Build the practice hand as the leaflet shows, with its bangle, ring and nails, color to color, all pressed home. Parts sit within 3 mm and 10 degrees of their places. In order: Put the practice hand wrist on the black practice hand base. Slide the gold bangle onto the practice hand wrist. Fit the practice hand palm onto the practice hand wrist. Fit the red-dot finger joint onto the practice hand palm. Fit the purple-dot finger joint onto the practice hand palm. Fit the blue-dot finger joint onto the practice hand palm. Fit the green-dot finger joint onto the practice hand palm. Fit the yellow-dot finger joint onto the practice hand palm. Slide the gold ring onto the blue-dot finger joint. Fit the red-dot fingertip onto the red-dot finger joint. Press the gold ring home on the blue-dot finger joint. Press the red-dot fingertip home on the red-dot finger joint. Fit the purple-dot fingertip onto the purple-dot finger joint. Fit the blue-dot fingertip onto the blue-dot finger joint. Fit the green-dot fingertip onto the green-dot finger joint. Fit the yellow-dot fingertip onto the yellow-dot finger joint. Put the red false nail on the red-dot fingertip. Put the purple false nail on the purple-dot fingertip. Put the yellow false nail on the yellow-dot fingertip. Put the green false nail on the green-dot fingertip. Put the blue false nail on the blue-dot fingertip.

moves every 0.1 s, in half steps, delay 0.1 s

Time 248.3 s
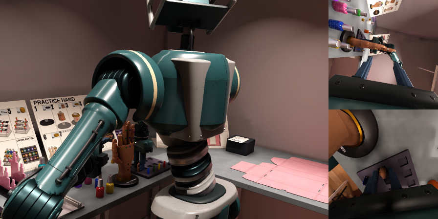C510 R480623579500600499433500574028e537526607 L456580514525500597500400500056e447570386

hold
R500500500
hold
R500500500500500500480
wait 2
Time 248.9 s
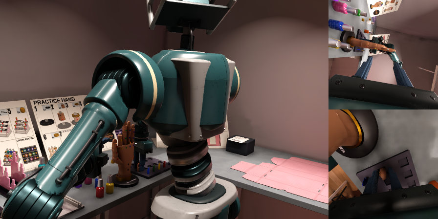C510 R481623579500600499433500574021e537526607 L456580514525500597500400500056e447570386

hold
hold
hold
R500496500
R500490500
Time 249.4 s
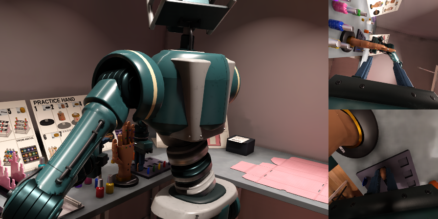C510 R481623579500600499433500574016e537526607 L456580514525500597500400500056e447570386

R500480500
R499472502
R497458503
R498444501
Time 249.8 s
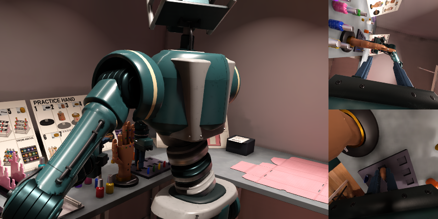C510 R481619579500600500433500574016e539525607 L456580514525500597500400500056e447570386

R500430500
R502418499e524462502
R499410498e521460499
R494410498e515460498 Le500500500
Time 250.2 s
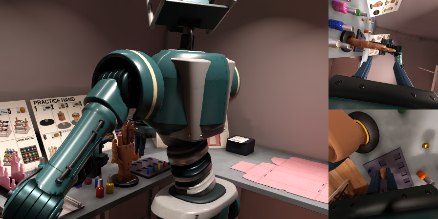C510 R480604579500600499433500574016e543518607 L456580514525500597500400500056e448569386

R493408496501502498500e513464499
R491404496500502500500e507460496
R489408487e499462496
R484408475e489462495
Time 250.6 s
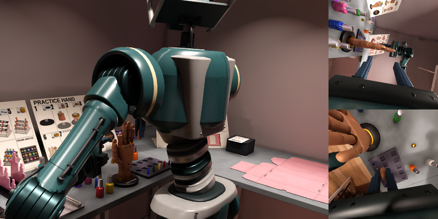C510 R479582578499600500434500575016e546508607 L456580514525500597500400500056e448569386

R478412465
R476424458501502498500
R470434449
R469448438
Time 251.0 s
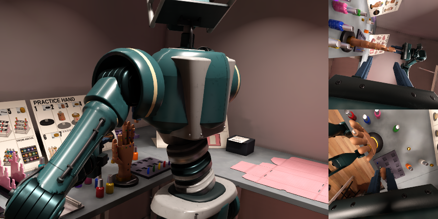C510 R474564570500600500434500575016e539500605 L456580514525500597500400500056e448569386

R467464429e437466479
R468476425e434468476
R469492428e436478477
R474506435e442488478
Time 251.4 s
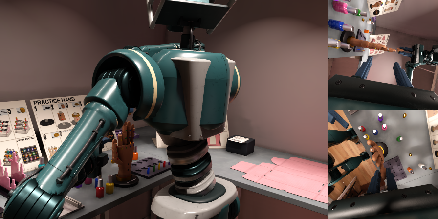C510 R468557557500600500434500575016e528495601 L456580514525500597500400500056e448569386

R482520450e453500483
R486524467e466506489
R492530483e480510497
R497534495e491514502
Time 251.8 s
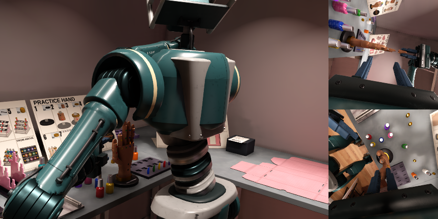C510 R463561546500600500434500575016e516494597 L456580514525500597500400500056e448569386

R500534500e495514505
R501532502
R499528502
R500524500
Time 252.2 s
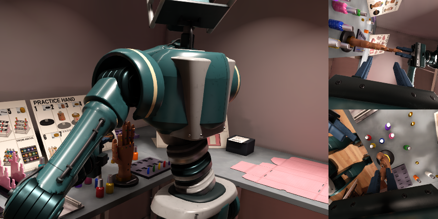C510 R463568546500600500434500575016e515497598 L456580514525500597500400500056e448569386

R500518500
R502512499
hold
R500502500
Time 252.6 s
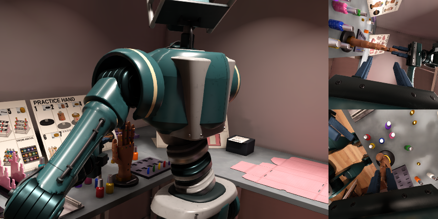C510 R463571546500600500434500575016e514499598 L456580514525500597500400500056e448569386

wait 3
R499500498
R499500496
R499500496
hold
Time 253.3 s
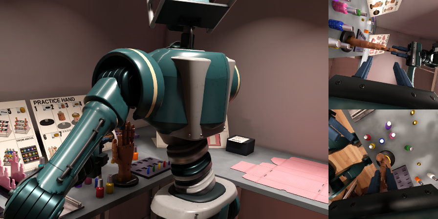C510 R463572545500600500434500575016e513499598 L456580514525500597500400500056e448569386

R501500498
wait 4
R500502500
hold
R500502500
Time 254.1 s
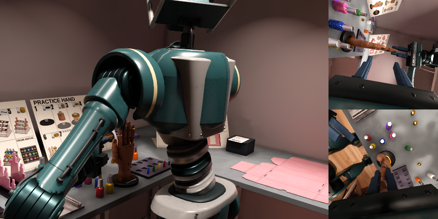C510 R463572545500600500434500575016e513499598 L456580514525500597500400500056e448569386

hold
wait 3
R501500502
hold
hold
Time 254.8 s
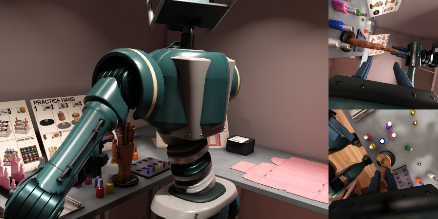C510 R463572545500600500434500575016e514499598 L456580514525500597500400500056e448569386

hold
R500502500
R500504500
R500506500
R500508500
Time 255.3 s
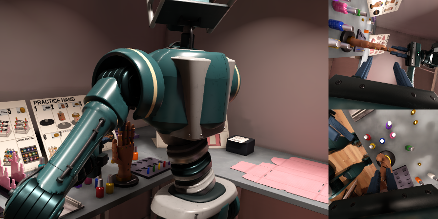C510 R463573545500600500434500575016e514499598 L456580514525500597500400500056e448569386

R500506500
R500504500
hold
hold
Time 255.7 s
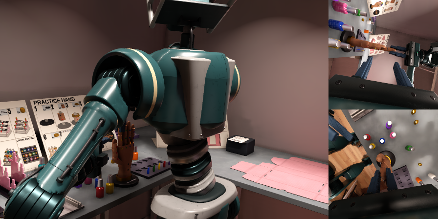C510 R463574545500600500434500575016e513500598 L456580514525500597500400500056e448569386

hold
R498502499
R498504499
R500506500
R500508500
R500510500
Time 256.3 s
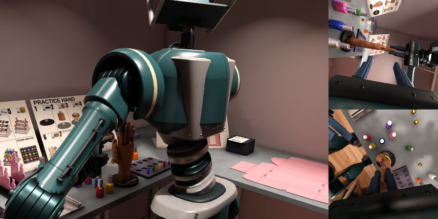C510 R463574545500600500434500575016e513500598 L456580514525500597500400500056e448569386

R500514500
R500516500
R500518500
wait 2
R502520501
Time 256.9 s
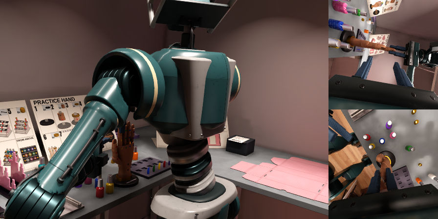C510 R463574545500600500434500575016e513501598 L456580514525500597500400500056e448569386

hold
R502516499498500499500
R501514498
R501512498
R501508498
R502506499
R502504499
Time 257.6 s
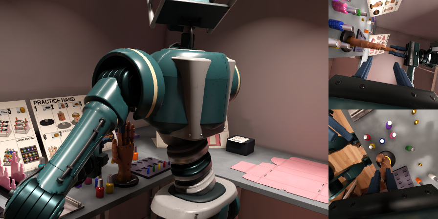C510 R463574545500600500434500575016e513501598 L456580514525500597500400500056e448569386

hold
R501504498
hold
hold
R501502498
hold
R501500498
R501498498
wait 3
R501498498500500500515
R501498498500500500512
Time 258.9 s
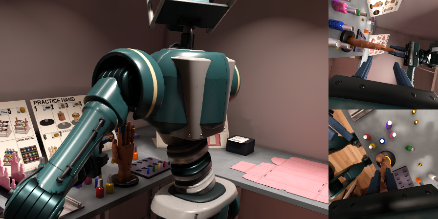C510 R463574545500600500434500575016e513501598 L456580514525500597500400500056e448569386

hold
hold
hold
hold
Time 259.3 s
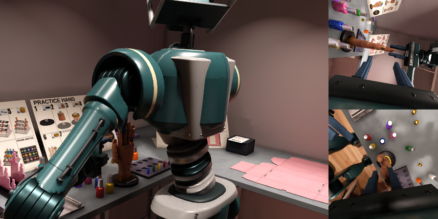C510 R463574545500600500434500575028e513500598 L456580514525500597500400500056e448569386

R500492500
R500482500
R500470500
R499460502
R501452504e515472498
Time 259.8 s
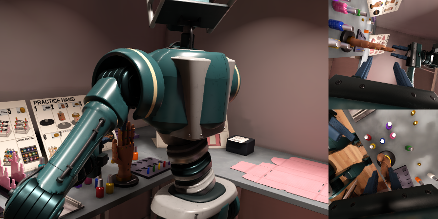C510 R463569545500600500434500575028e514498598 L456580514525500597500400500056e448569386

R506448508500498500488
R518456519500492500500
R531470533500488500500
R544484553500484500500
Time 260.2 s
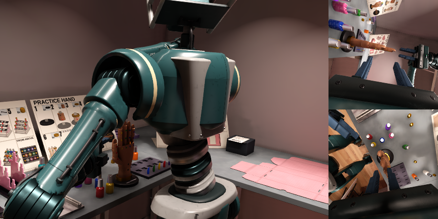C510 R466559548499600500431500573016e522494600 L456580514525500597500400500056e448569386

R553496568498480499500
R559508575501480498500
R561520576501482498500e598530520
R562534570501486498500e596534511
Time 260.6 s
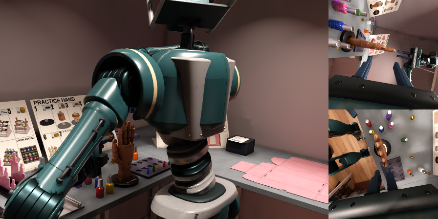C510 R477559562500600499422500562016e542500605 L456580514525500597500400500056e448569386

R561544566500492500500e595540506
R557552560
R555558560
R553564557
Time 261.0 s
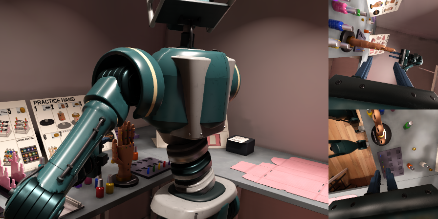C510 R490569576499600499419500558016e562509605 L456580514525500597500400500056e448569386

R554566555
R548570554
R539570549
R533576542
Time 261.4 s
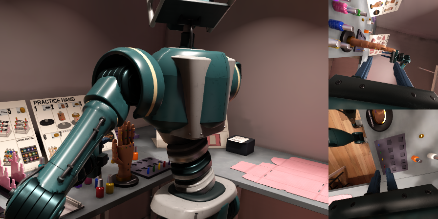C510 R501584588500600499419500558016e575516601 L456580514525500597500400500056e448569386

R529580532
R524578525
R520570520
R511560513
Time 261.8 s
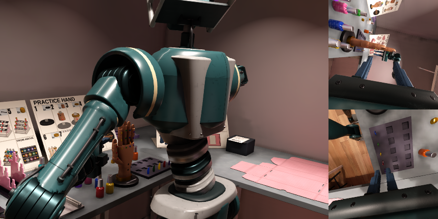C510 R507601594500600499419500558016e578520600 L456580514525500597500400500056e448569386

R506554508
R501544502
R501536498
R501524498
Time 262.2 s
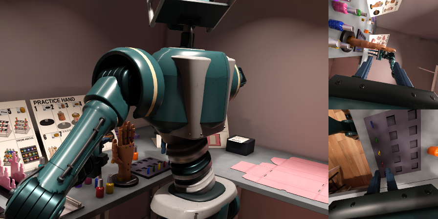C510 R508611596500600499419500558016e575521602 L456580514525500597500400500056e448569386

R500514500
R500506500
hold
hold
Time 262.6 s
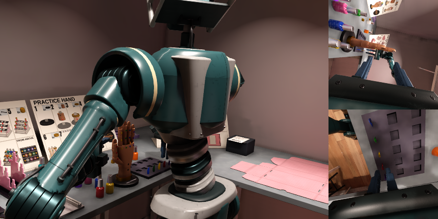C510 R508614596500600499419500558016e574522602 L456580514525500597500400500056e448569386

hold
R500502500500500500496
R500504500
R499508498
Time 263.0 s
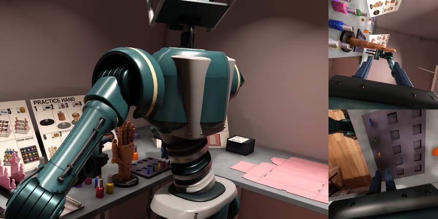C510 R508615596500600499419500558012e574522602 L456580514525500597500400500056e448569386

R499512496
R499516496
R499516498
R499512498
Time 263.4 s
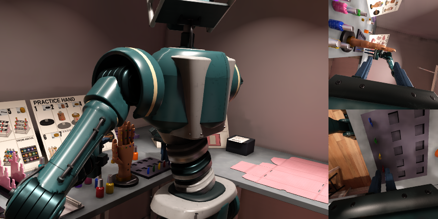C510 R508618595500600499419500558012e572523603 L456580514525500597500400500056e448569386

R501508498
R500504500
hold
hold
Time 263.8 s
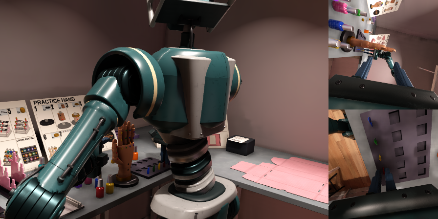C510 R508619595500600499419500558012e571523603 L456580514525500597500400500056e448569386

hold
R500500500500500500488
hold
hold
hold
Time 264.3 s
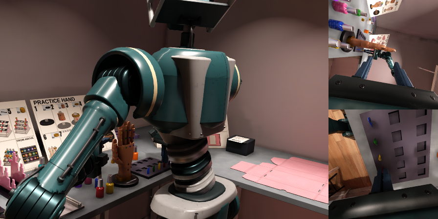C510 R508619595500600499419500558002e571523603 L456580514525500597500400500056e448569386

hold
hold
hold
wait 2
R502496499
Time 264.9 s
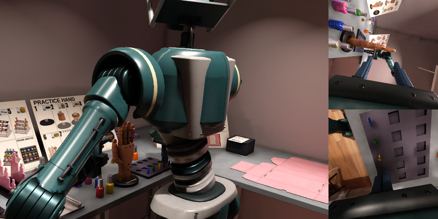C510 R508619595499600499419500558002e571523603 L456580514525500597500400500056e448569386

R502492499
R500486500
R499484502
R499486502
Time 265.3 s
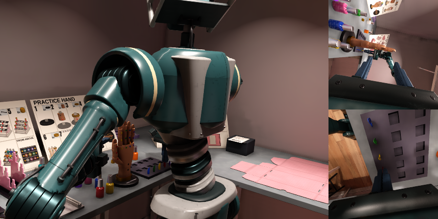C510 R508617595500600499419500558002e573523602 L456580514525500597500400500056e448569386

R500490500
R500494500
hold
hold
